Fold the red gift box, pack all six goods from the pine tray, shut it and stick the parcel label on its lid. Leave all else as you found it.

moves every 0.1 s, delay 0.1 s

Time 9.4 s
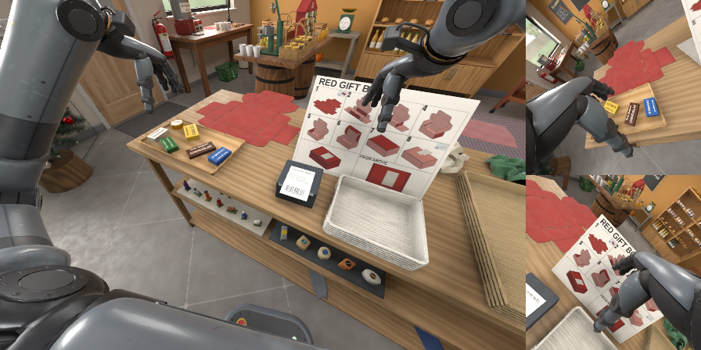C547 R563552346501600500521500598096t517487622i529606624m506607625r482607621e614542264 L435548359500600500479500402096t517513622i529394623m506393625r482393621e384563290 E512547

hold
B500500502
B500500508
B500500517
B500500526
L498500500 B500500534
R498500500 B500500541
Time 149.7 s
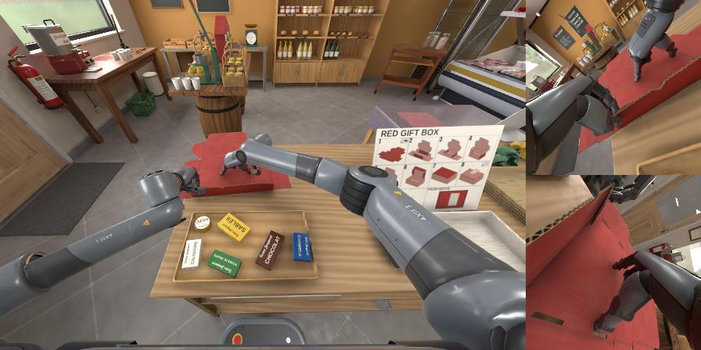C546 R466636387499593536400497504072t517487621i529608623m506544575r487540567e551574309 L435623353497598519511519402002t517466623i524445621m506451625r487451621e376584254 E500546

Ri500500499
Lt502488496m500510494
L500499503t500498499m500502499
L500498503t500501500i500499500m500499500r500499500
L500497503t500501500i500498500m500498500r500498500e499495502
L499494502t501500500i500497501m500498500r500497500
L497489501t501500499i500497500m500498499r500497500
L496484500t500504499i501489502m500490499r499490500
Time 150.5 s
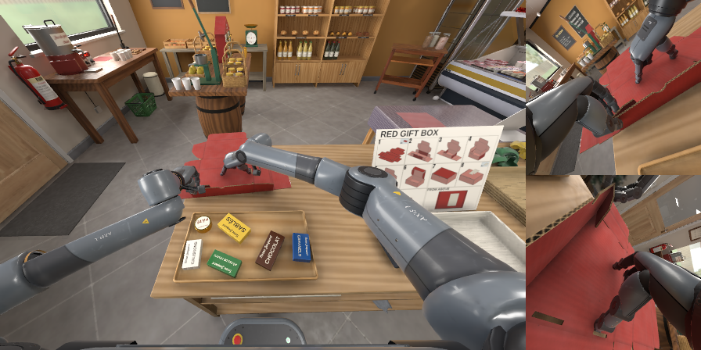C546 R466637387499593536400497504072t517487621i529608623m506544575r487540567e551574309 L435622353497598519511519402009t517471624i525442621m506448626r487449621e376583254 E500546

Ri500500499 L494480500t500510499i502482502m500483499r499485500
Rt504504501i500500499 L491479501t500516500i502477503m500481500r498480500
Ri500500499 L488480503t500514500i502481502m500482500r498480500
Ri500500499 L488485505t500508500i501489501m500486500r499486500
Ri500500499 L493494505i500497500r499491500
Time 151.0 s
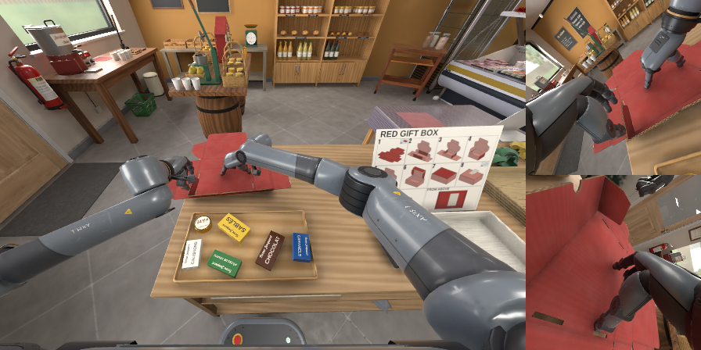C546 R466637387499593536400497504072t517487621i529608623m506544575r487540567e551574309 L430609353497598519511519402050t517486623i527416625m506425625r485424621e372575253 E500546

Ri500500499 Li500502500
Li500503500m500499500
Li500504500
hold
hold
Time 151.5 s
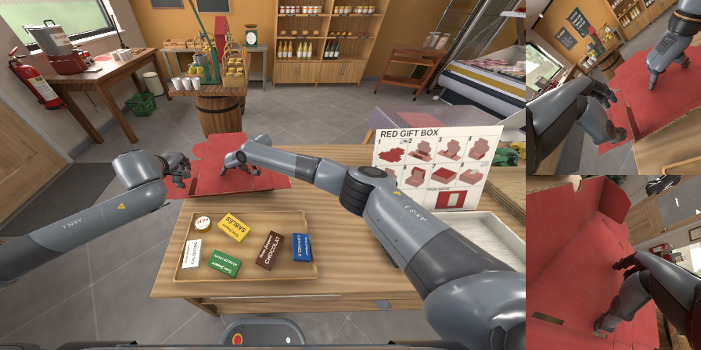C546 R466637387499593536400497504072t517487621i529607623m506544575r487540567e551574309 L429608353497598519511519402053t517488623i527418625m506419625r484419621e372574253 E500546

hold
hold
hold
hold
hold
Rt505504501
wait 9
L503504500501500500500
L508506497503500500500
L513508494504500500500
L516509493505500500500
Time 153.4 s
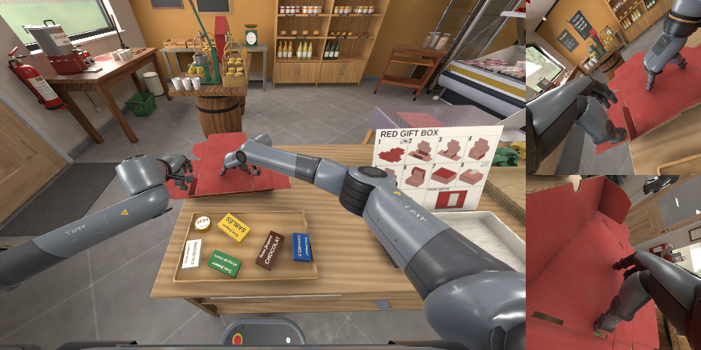C546 R466637387499593536400497504072t517487621i529607623m506544575r487540567e551574309 L432609351497598522511522403053t517488623i527419625m506419625r484419621e373576252 E500546

L518510493505500501500
L519510494505500501500e505513501
L517509495505501500500e505512500
Ri500501499 L514511496505501500500e505514498
L508515501505500501500e506514497
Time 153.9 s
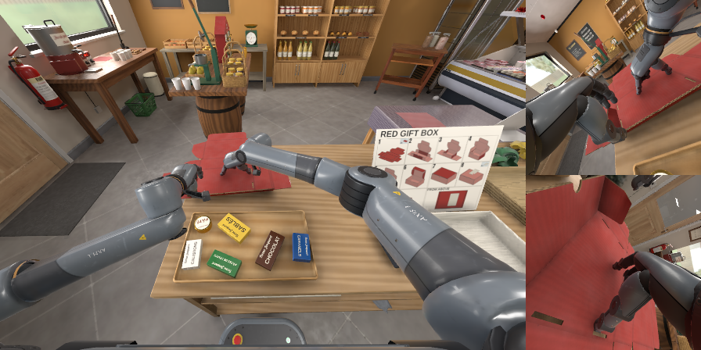C546 R466636387499593536400497504072t517487621i529607623m506544575r487540567e551574309 L442614347496594533510533406053t517488623i527419625m506419625r484419621e376585251 E500546

L502518507504500501500e506512497
L500520511504500500500e505511497
L499519512504500500500
L494516510503500500500
L489512506503500500500
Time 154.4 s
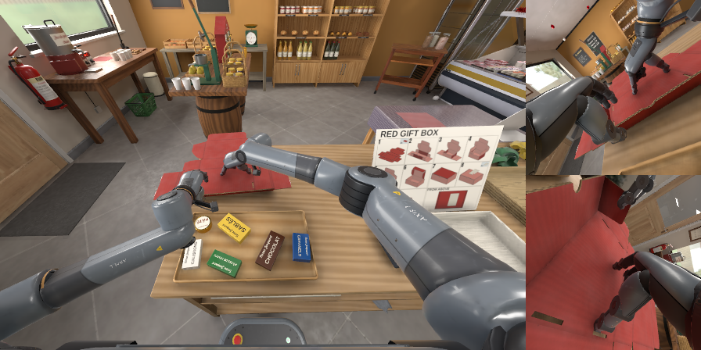C546 R466637387499593536400497504072t517487621i529607623m506544575r487540567e551574309 L442623351495591540510541409053t517488623i527419625m506419625r484419621e379591250 E500546

L484507502
L481504499
L481503498
L483503498
L486503499
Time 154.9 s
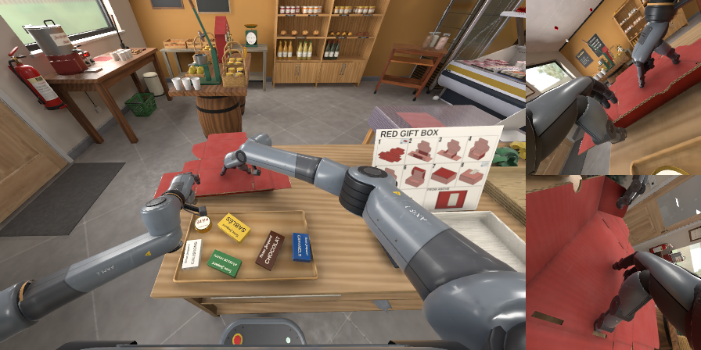C546 R466637387499593536400497504072t517487621i529607623m506544575r487540567e551574309 L433625350495591542510542410053t517488623i527419625m506419625r484418621e375586243 E500546

L489502500e495490495
Ri500500499 Lr500501500
hold
hold
hold
L499502502t500497501i500502500m500503500r500502500
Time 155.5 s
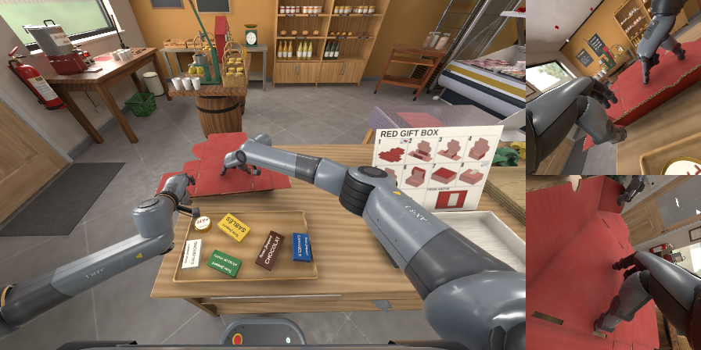C546 R466637387499593536400497504072t517487621i529607623m506544575r487540567e551574309 L430625349495591542510542410053t517488623i527419625m506419625r484419621e374583242 E500546

Lt500494501i500505500m500505500r500505500
Lt500495500m500505500
Lt500496500i500505500m500505500r500505500
Lt500496500i499506500m500505500r500506500
Lt500496500i499506500m500505500
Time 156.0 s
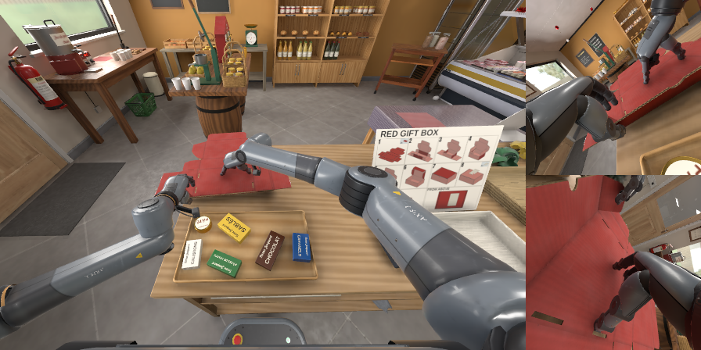C546 R466637387499593536400497504072t517487621i529607623m506544575r487540567e551574309 L430625349495591542510542410041t517482624i526425625m506425625r485424621e374583242 E500546

Lt500496500i499506500m500505500r501506500
Lt500501500i499506500m500505500r501506500
Li499506500m500505500r501506500
Li499506500m500505500r500500499
Li499506500m500505500
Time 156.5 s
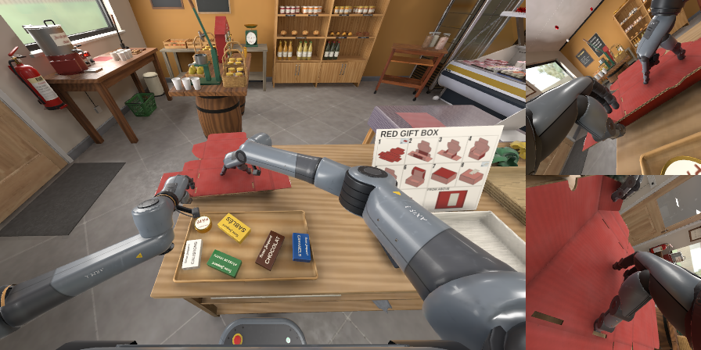C546 R466637387499593536400497504072t517487621i529607623m506544575r487540567e551574309 L430625349495591542510542410031t517482624i525435625m506434625r486432621e374583242 E500546

Li499507500m500505500
Li499507500m500506500r500499500
Li499507500m500506500
Li499507500m500506500
Lm500506499
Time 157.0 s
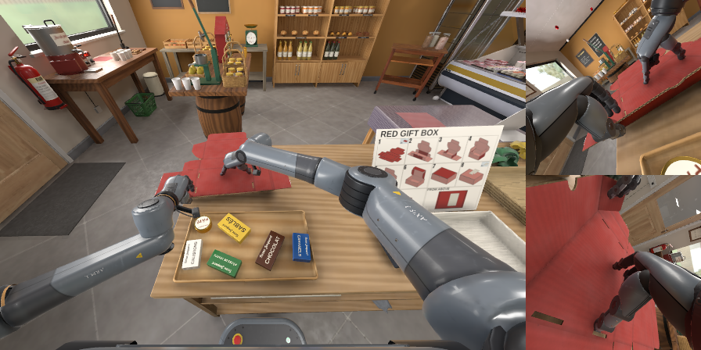C546 R466637387499593536400497504072t517487621i529607623m506544575r487540567e551574309 L430625349495591542510542410023t517482624i524444626m506442625r485430621e374583242 E500546

Li500504499m500506500
Lt500491499i500505498m500501499
Lt501480496i499509496m500503498r500501500
Lt501479496i499510497m500503498
Lt501486497
